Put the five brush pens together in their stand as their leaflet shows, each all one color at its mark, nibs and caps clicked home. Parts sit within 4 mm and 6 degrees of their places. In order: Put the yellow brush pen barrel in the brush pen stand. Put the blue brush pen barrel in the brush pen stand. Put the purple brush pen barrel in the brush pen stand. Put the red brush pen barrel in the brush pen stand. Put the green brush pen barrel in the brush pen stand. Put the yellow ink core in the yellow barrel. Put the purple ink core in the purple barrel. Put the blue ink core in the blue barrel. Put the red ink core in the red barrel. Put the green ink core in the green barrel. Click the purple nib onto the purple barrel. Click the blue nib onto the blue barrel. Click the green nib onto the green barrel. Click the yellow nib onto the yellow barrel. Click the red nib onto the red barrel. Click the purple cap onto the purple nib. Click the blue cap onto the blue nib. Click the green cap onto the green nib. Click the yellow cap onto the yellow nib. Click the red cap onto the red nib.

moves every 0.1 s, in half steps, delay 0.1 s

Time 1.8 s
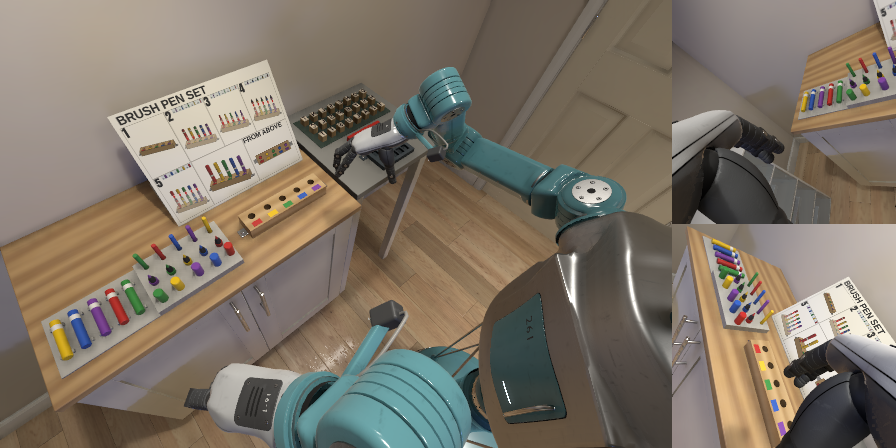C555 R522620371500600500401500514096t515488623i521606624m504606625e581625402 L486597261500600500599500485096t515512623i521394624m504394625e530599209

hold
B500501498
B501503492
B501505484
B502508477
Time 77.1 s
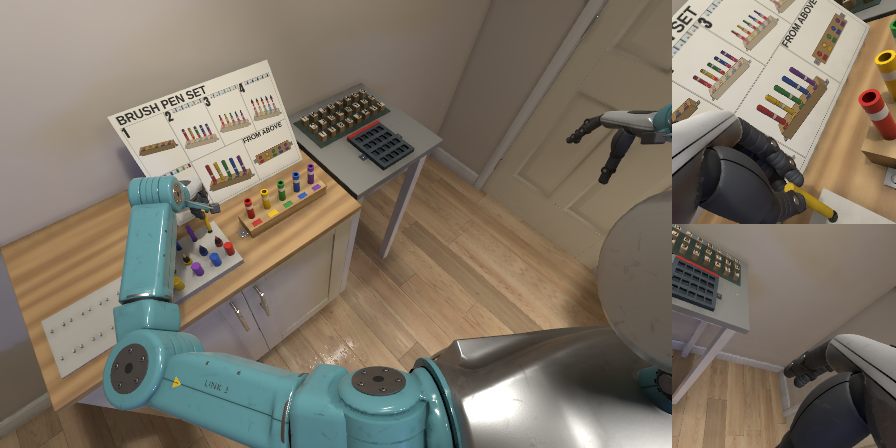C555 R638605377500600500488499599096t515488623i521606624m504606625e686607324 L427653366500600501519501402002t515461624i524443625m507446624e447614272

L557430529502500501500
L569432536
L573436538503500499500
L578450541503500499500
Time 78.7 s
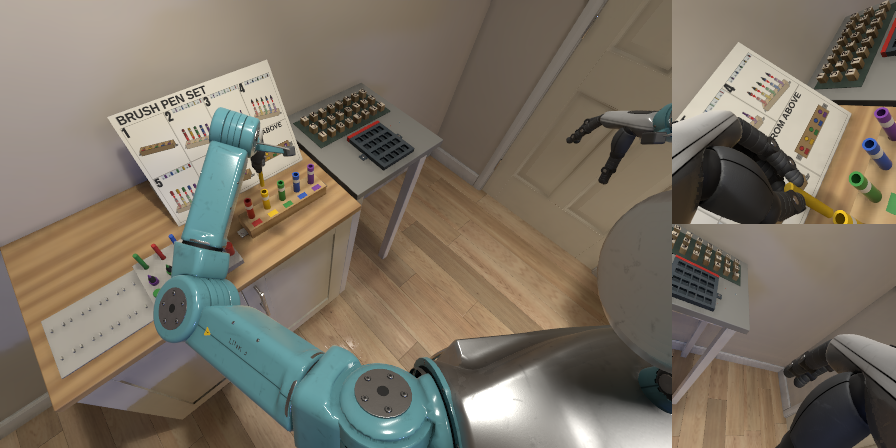C555 R638605377500600500488499599096t515488623i521606624m504606625e686607324 L462631384500600505519505402001t515461624i524443625m506446625e455613293

L500512500499500497500
L500512500
L501512498i499506498m500501500
L500512500
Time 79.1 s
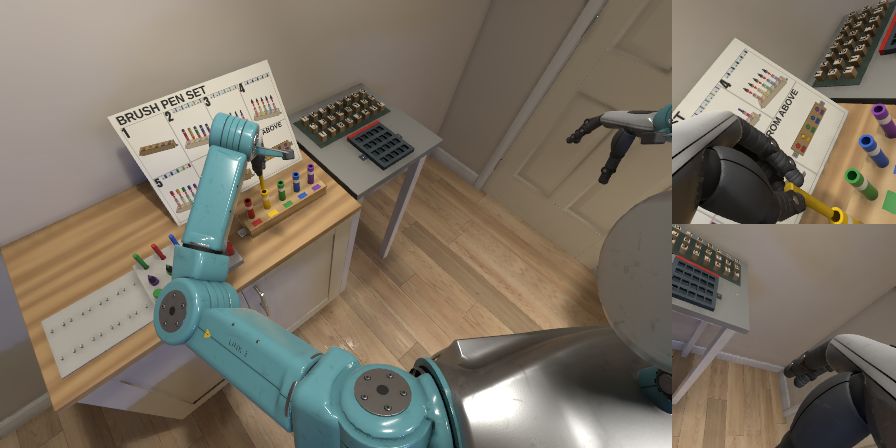C555 R638605377500600500488499599096t515488623i521606624m504606625e686607324 L461634384501600504519504402001t515461624i524443625m506446625e455614292

L500510500501500498500
L500512500t501494498i499505498
L500512500t501496499i499504499
L500512500
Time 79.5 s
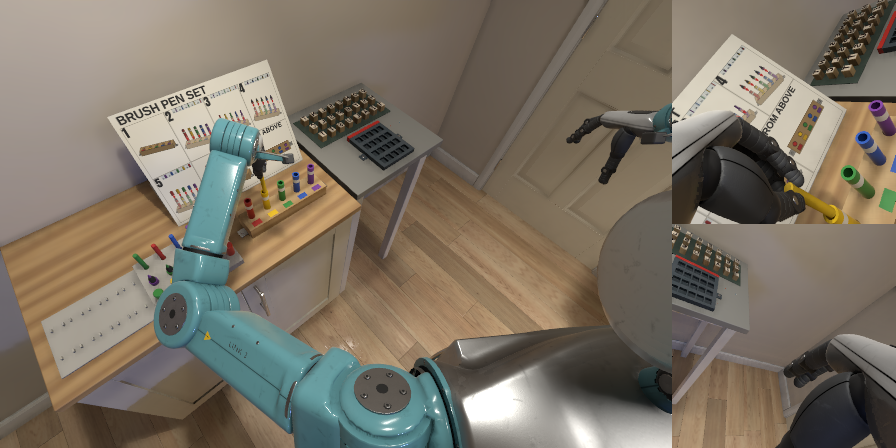C555 R638605377500600500488499599096t515488623i521606624m504606625e686607324 L461637384502600505519504402001t514461624i524443625m506446625e455615291

L500512500
L500510500
L500506500
hold
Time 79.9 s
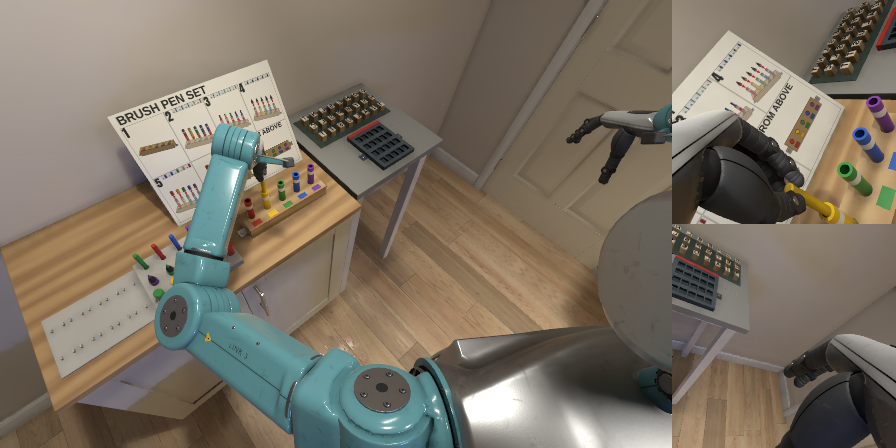C555 R638605377500600500488499599096t515488623i521606624m504606625e686607324 L462639384502600505519504402001t515461624i524443625m506446625e455616291

hold
L500520500
L500538500
L500548500
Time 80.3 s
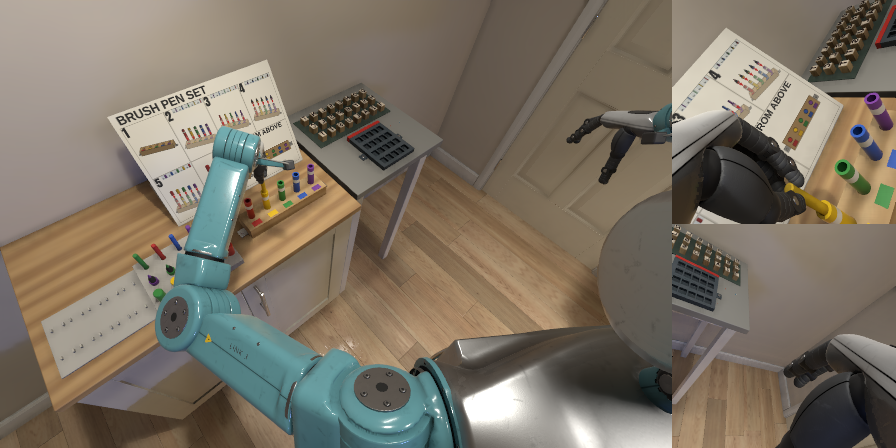C555 R638605377500600501488499599096t515488623i521606624m504606625e686607324 L462642384502600505519504402001t515461624i524443625m506446625e455617290

L500546500
L500536500
L500526500t501496499i499503499m500501500
L500514500t500499500i500501500m500501500
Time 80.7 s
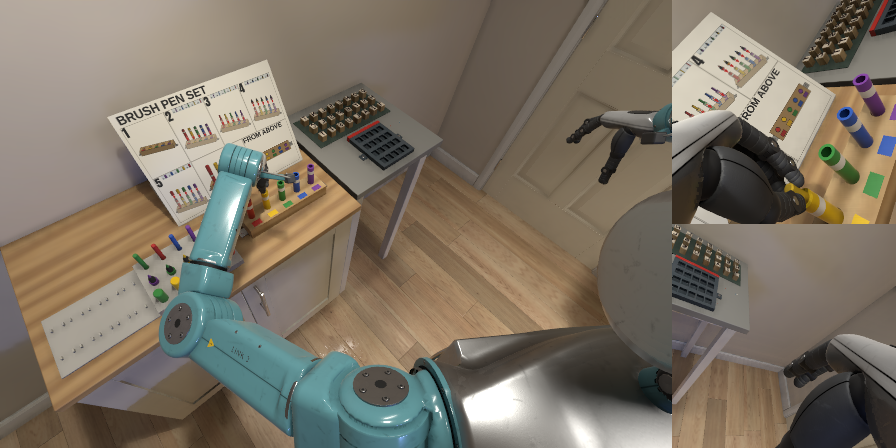C555 R638605377500600500488499599096t515488623i521606624m504606625e686607324 L462650384502600505519504402001t515461624i524443625m506446625e456621288

Lt500501500i500499500m500499500
Lt500501500i500499500m500498500
Lt500502500i500498500m500497500
Lt500503500i500497500m500497500
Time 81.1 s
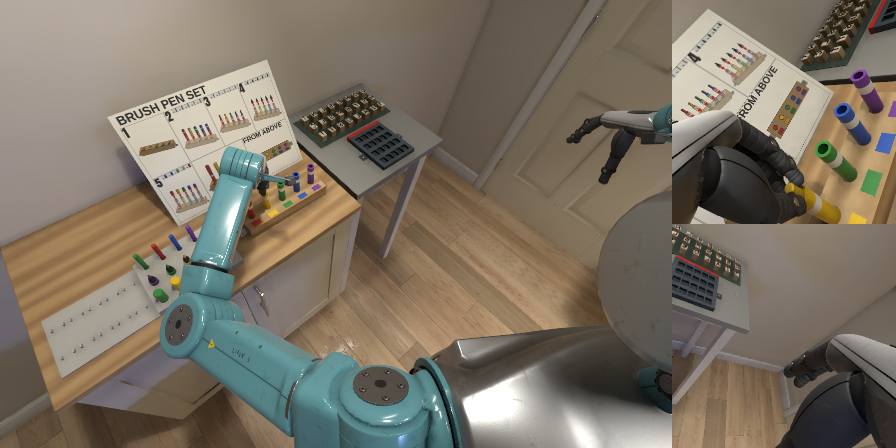C555 R638605377500600500488499599096t515488623i521606624m504606625e686607324 L462651384502600505519504402004t514462625i524442626m506445625e456621288

Lt500506500i500494500m500493500
Lt501506500m500493500
Li500497500
hold
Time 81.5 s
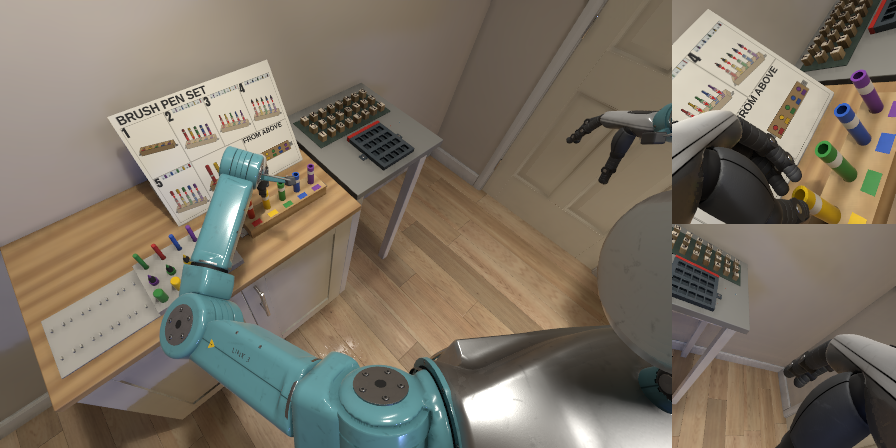C555 R638605377500600500488499599096t515488623i521606624m504606625e686607324 L462651384502600505519504402017t515468625i524436626m506438625e456621288

hold
hold
L472486484e484482484
L443474466497500501500
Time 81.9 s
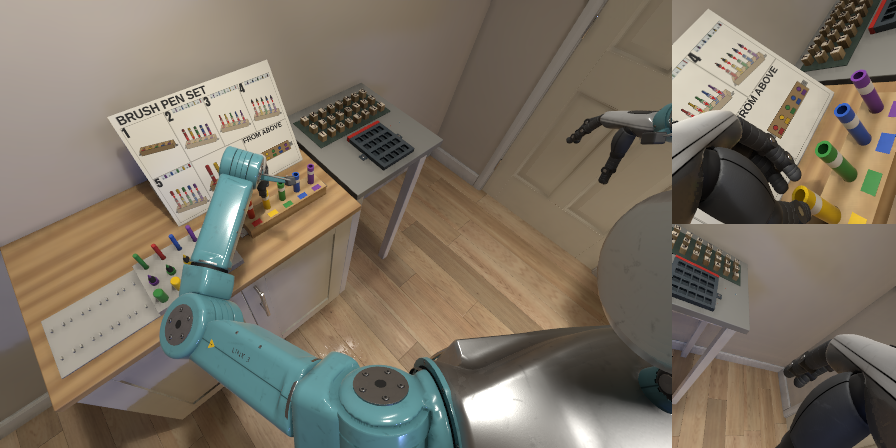C555 R638605377500600500488499599096t515488623i521606624m504606625e686607324 L462651384502600505519504402018t515470624i524436626m506436625e456621288

L424478455
L417494451497502501500m501500500
L414504452497502501500
L415512450497500501500
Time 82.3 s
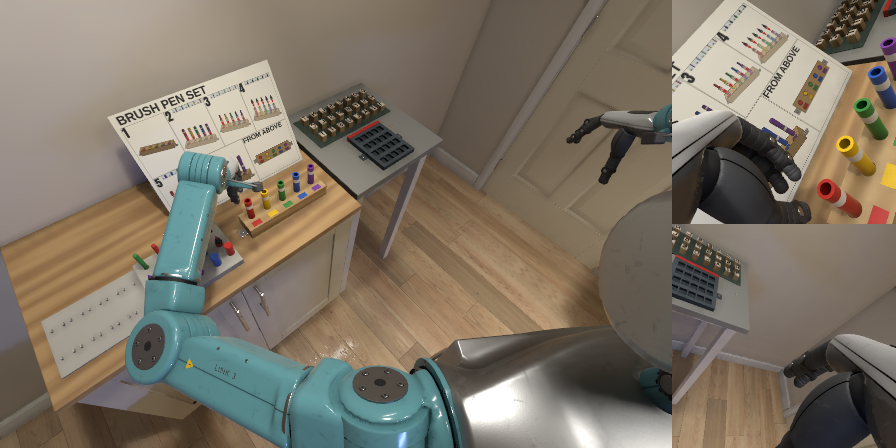C555 R638605377500600500488499599096t515488623i521606624m504606625e686607324 L445648374501600503519503402018t515470624i524436626m506436625e450616280

L415518450497500501500
L415520450497500501500
L416524453497500501500
L421522456496500503500
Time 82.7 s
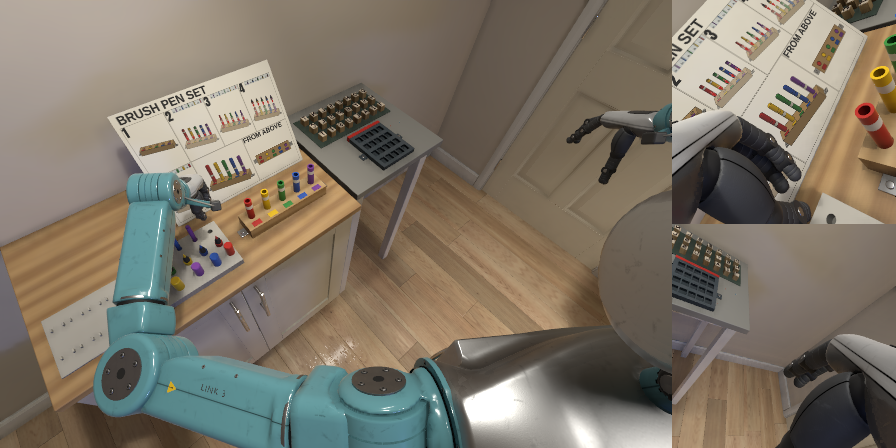C555 R638605377500600501488499599096t515488623i521606624m504606625e686607324 L427652364500600501518501402018t515470624i524436626m507436625e446612271

L452514471
L484504489
L498500499
hold
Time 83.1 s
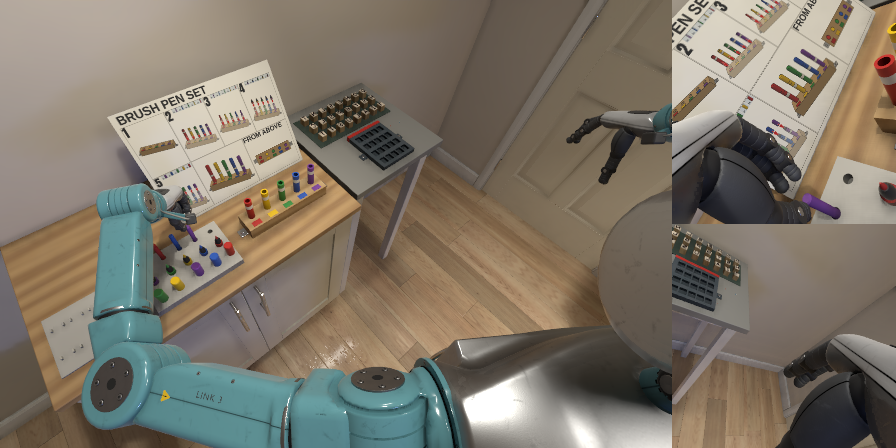C555 R638605377500600501488499599096t515488623i521606624m504606625e686607324 L418654359500600500518500402018t515470624i524436626m507436625e445610267

L502502501
L502512501498498499500
L502524501
L502530501
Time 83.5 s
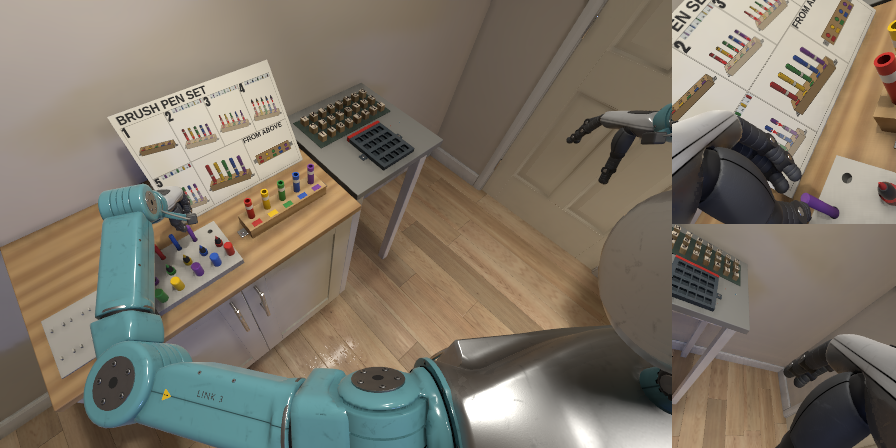C555 R638605377500600501488499599096t515488623i521606624m504606625e686607324 L418655359500600499519499402018t515470624i524436626m507436625e445611268

L500530500t500497500i500504500m500503500
L500522500t500495500i500506500m500505500
L500512500t500495500i500506500m500505500
L500504500t500495500i500506500m500505500
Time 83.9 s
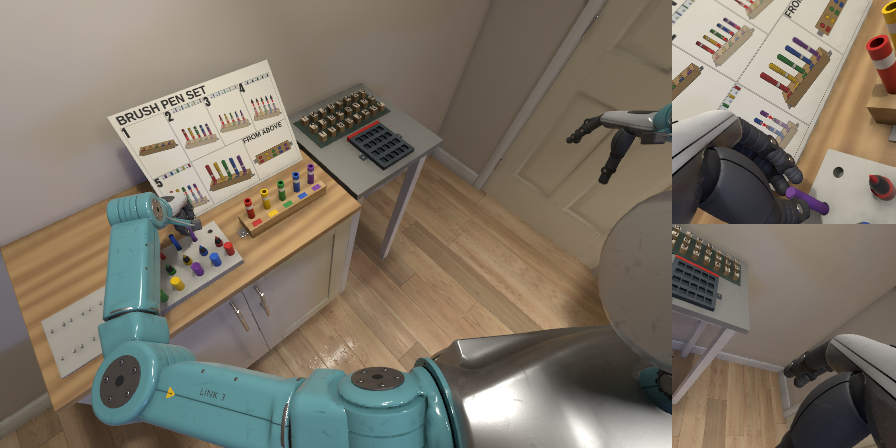C555 R638605377500600501488499599096t515488623i521606624m504606625e686607324 L418661359500600499519499402013t515467625i524439626m507439625e446613268

L500502500t500495500i500506500m500505500
Lt500495500i500507500m500505500
Lt500499499i499503499m500501499
Lt500495498i499503498m499502498
